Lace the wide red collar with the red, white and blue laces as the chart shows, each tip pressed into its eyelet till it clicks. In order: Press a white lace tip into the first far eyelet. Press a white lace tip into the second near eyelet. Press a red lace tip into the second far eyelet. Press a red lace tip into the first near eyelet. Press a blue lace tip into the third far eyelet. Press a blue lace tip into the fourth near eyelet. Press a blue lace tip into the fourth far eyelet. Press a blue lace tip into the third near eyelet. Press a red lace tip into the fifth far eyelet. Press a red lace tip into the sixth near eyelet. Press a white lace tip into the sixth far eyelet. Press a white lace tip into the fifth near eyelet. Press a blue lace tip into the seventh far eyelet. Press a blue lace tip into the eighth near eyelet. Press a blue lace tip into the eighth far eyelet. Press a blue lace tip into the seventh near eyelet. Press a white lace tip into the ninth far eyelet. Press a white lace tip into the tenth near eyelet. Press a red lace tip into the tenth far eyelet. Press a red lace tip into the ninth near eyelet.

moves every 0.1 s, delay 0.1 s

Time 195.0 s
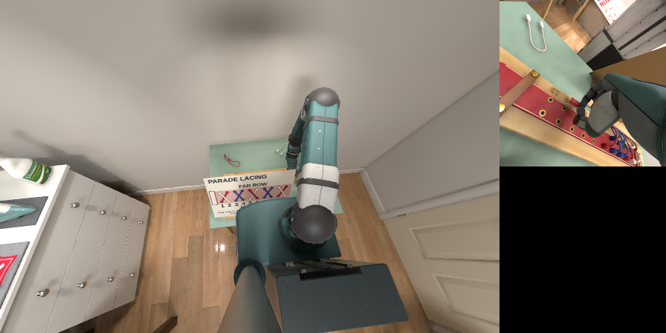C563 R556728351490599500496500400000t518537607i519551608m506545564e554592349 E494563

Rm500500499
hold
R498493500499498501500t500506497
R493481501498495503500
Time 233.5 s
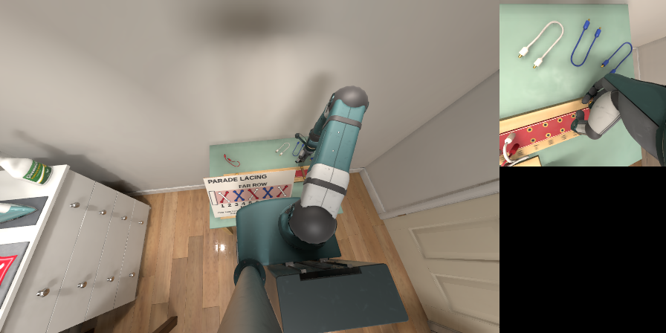C563 R574724370455574451554567551008t517530606i518564608m506543574e569587343 E494563

R533501516523471487500
R533501516521471484500
R532501516520472481500
R531501516518472479500
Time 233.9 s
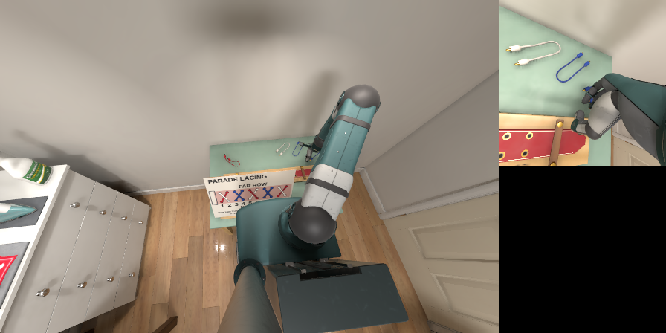C563 R589725377490593466534535587008t517530606i518564608m506543574e574583340 E494563

R531505515516473476500
R529509514514475474500
R522515511513478475500
R516519508510482477500
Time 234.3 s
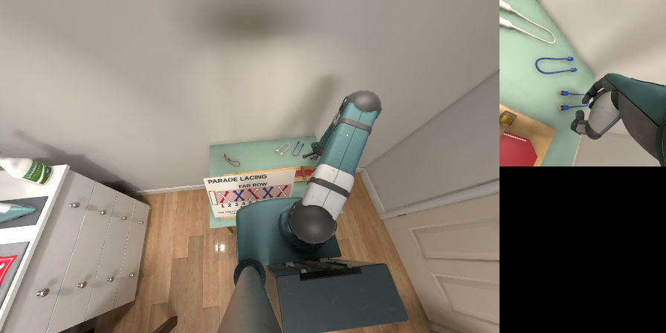C563 R603727385531595491505507600008t517530606i518564608m506543574e577587340 E494563

R510521505506488484500
R507519503503494491500
R503512502
hold
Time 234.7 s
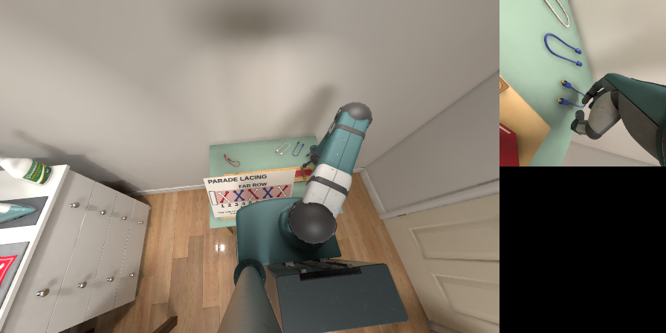C563 R608734387550586504491500600008t517530606i518564608m506543574e580599342 E494563

hold
hold
R498502499t500497500i500503500
R496503499
hold
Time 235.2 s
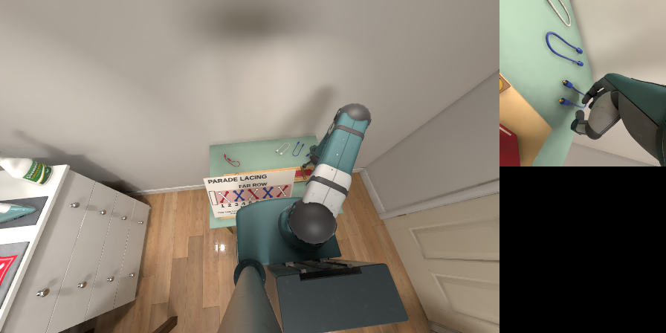C563 R608735387550586505491500600009t517530606i518564608m506543574e580601342 E494563

R499501500500500500500
hold
hold
R500505500t500505500i500495500
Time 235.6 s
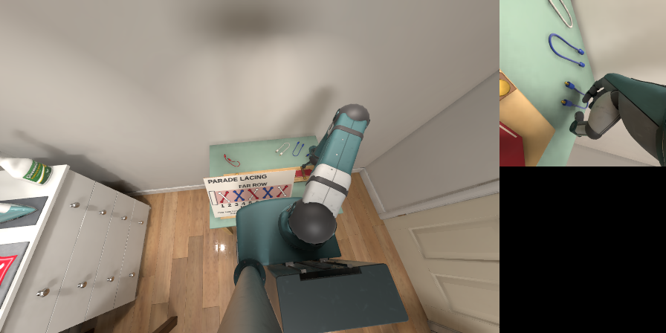C563 R607735387550586505491500600013t518527606i518567608m506543574e579601342 E494563

R499510500
R500513500i500495500
R500513500i500495500
R500510499t500501500i501495500
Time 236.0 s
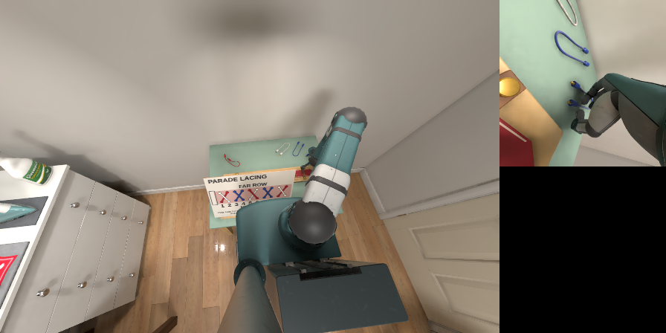C563 R607740387550586505491500600006t518532606i518562608m506543574e580605343 E494563

R500506500t500501500i501495500
Rt500503500i501495500
Rt500504500i500495500
hold
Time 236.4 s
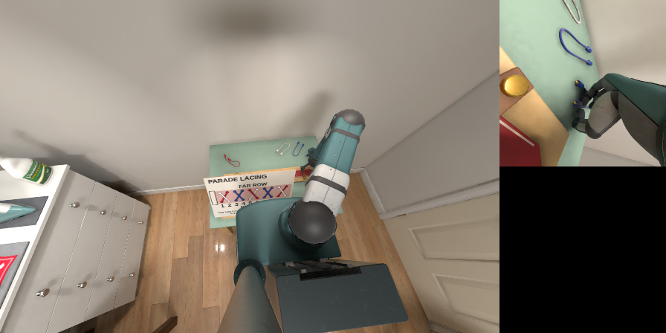C563 R607741388550586505491499600002t517533606i519557607m506543574e580607343 E494563

Rt500503500i500496500
Rt500503500i500496500
hold
Rt500503500i500496500
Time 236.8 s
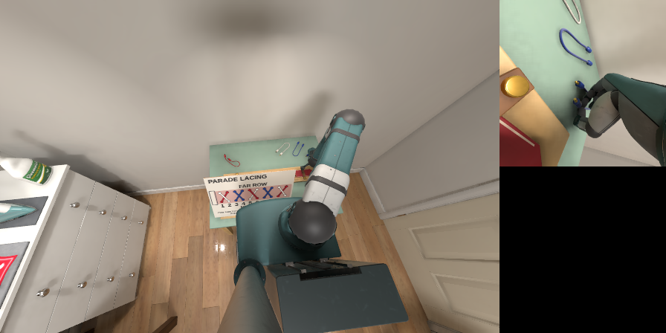C563 R607741388550586505491499600000t517537606i519553607m506543574e580607343 E494563

Rt500504500
hold
Rt500502500i500498500
R500501499t501503498i500497499m500500499
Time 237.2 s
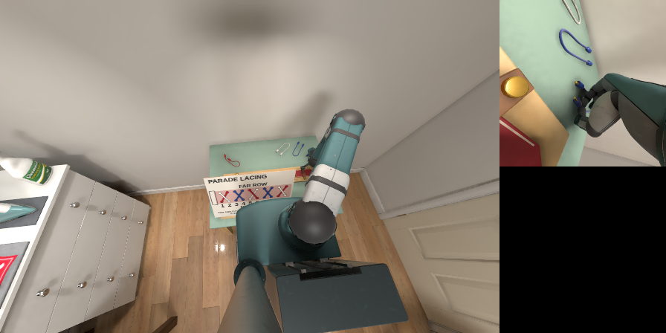C563 R607741388550586505491499600000t517539607i519552608m506543574e580607343 E494563

R500499499t501505496i501495497m500500497
R500493499t502508495i502493495
R500487500t501507496i501494496m500500497
R500482500t501504498i500496498m500500497
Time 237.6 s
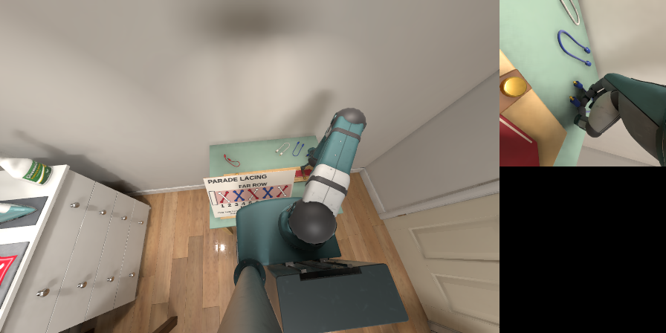C563 R607739387550586505491500600000t518539607i521552608m506543572e579606343 E494563

R500481500i498497498m500500497
R501487500m500500497
Rm500500497
Rm500500497
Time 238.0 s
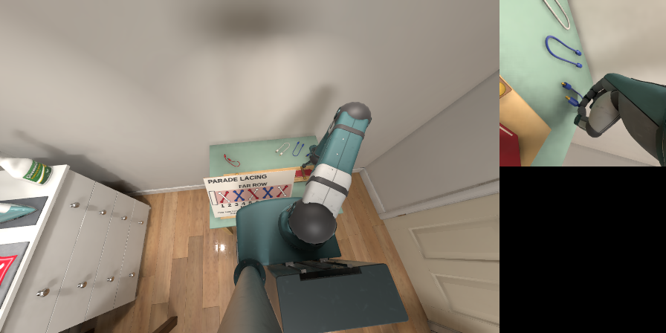C563 R607733387550586505491500600000t517539607i519552608m507543568e579599342 E494563

R500500500m500501498
hold
hold
R496485501500499500500
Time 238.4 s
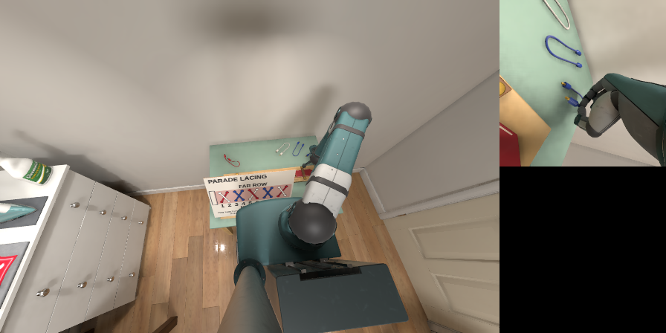C563 R607733387550586505491500600000t517539607i519552608m507544566e579599342 E494563

R492468503500499502500
R484454508497504509500i501496498
R478448512494509516500t501505498m500500499
R476443514492512520500t501506497i501495497m500500498
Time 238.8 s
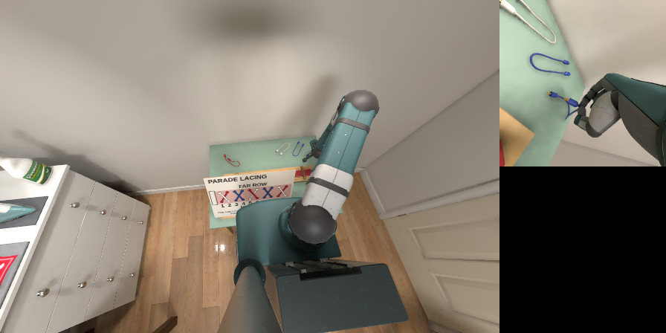C563 R602719389543590501494501600000t517539607i519552608m507544566e576588341 E494563

R479442512491515520500i501494497
R487439508490518519500t501507496m500501498
R495439504489520518500t502508496i502493496
R499448499488522517500i501493496
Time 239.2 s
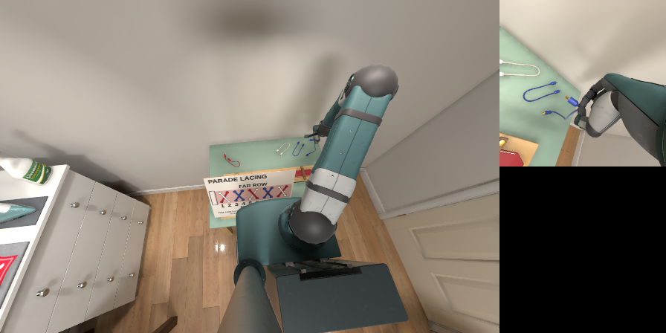C563 R594695392515597483514515598000t517539607i520551608m507545563e568565333 E494563

R499460493488524516500
R499473484488525515500
R497483475487525514500i501493496
R495493464487526513500t503508496
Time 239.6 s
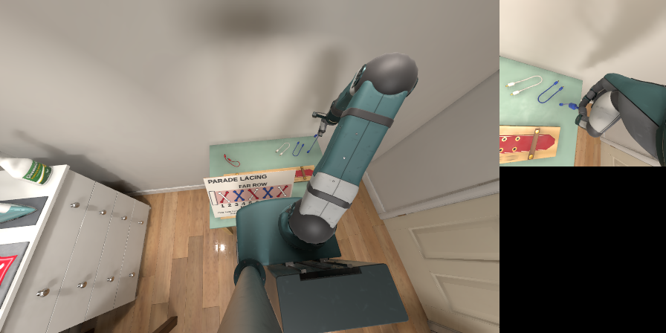C563 R592680387485593467540536584000t515540607i519551608m507545563e566555325 E494563

R494498455486528511500
R493500444486529510500
R491500437486530509500i501493495
R490500432485531509500
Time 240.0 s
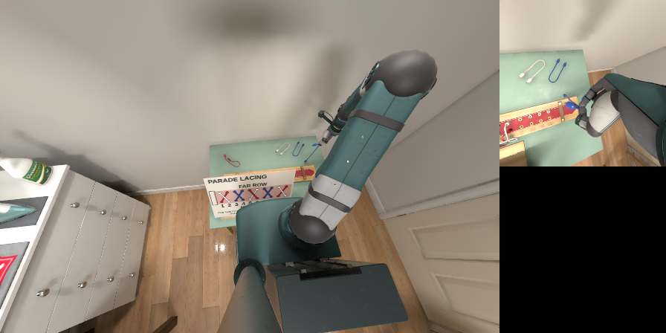C563 R588678367456582463561557554000t516540607i520550608m507545563e568551320 E494563

R490500431484532508500
R491501437484532507500t502507496
R491501444483532507500
R492500454482531506500
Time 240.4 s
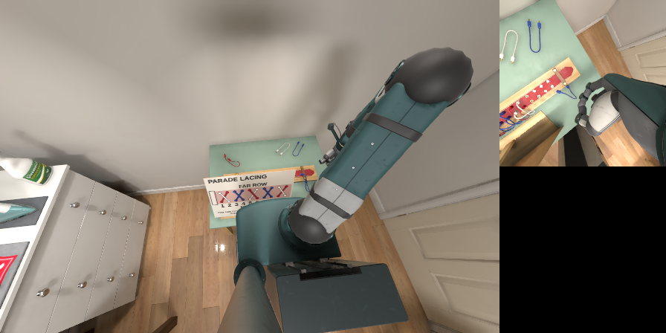C563 R583678340432569473569572509000t517542606i522549607m507545563e571546311 E494563

R493503464482530506500t502505497i499496497
R494516475481527505500
R494531485480524504500t502506497m500499501
R484539503480516502500t502507496i499495496
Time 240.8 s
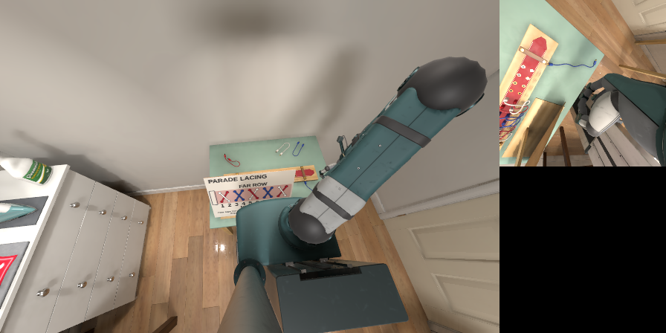C563 R581681326419558488557573462000t516541606i522550607m507545563e577548309 E494563

R472540519479507501500i499494496
R461533530479500499500m500500499
R457526534479497496500m500501499
R458523534479496494500
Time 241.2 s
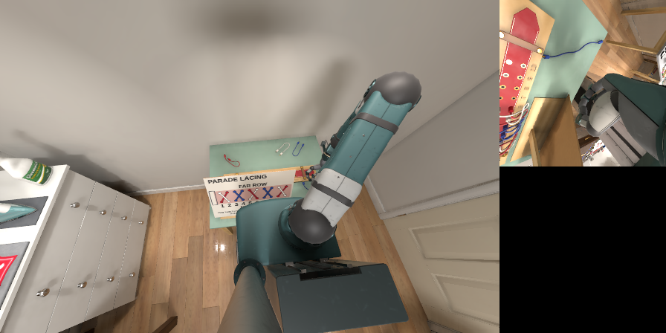C563 R568696333418553478553556437000t516542606i521550607m507544563e579566327 E494563

R460525533479496492500
R461528534479496489500
R461530533480496487500
R463535525481497486500
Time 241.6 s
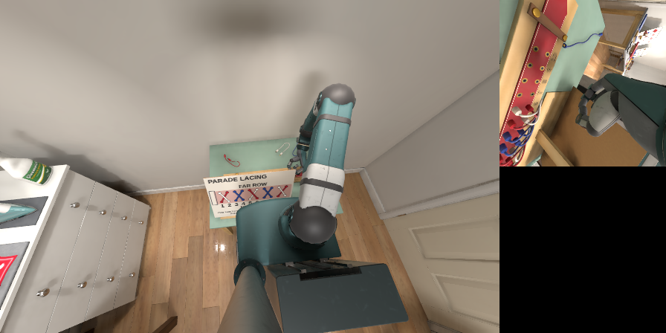C563 R550707347428554456564526427000t516542606i521550607m507545563e561587346 E494563

R468540516483498485500
R481537508490499490500
R494528502497499496500
R501514500500500500500
